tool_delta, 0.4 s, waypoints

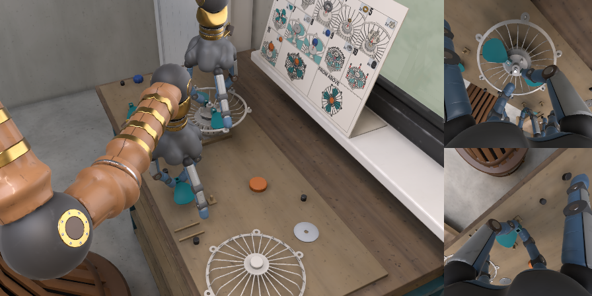R -109 755 758, -3 100 6, 84 -1 55, 8, tips 0 -13 179, 131 0 170, 0 15 179, -126 0 171. L -32 667 987, -4 100 3, 94 3 33, 29, tips 0 24 178, 146 0 158, 0 -25 178, -141 0 162. Base. Camera 819, 0 65 76, 100 0 0

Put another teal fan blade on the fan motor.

R532542463499498467492t500505496i501500499m499491496r505500503 L574430506500500501501t500500500i499500500m500499500r498500498 B500500500
